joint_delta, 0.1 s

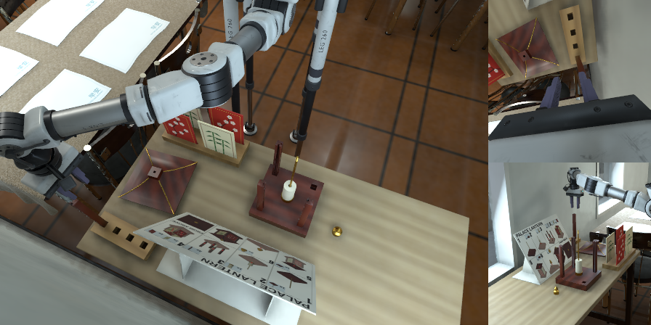R joints 7 103 98 55 74 91 -137, 788 -374 269, -1 0 -100, 97 -23 -1, 35. Torso joints 681. Base. Camera 995 98 929, -47 -12 -88, -21 98 -3

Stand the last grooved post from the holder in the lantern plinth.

R576469517376517494553500
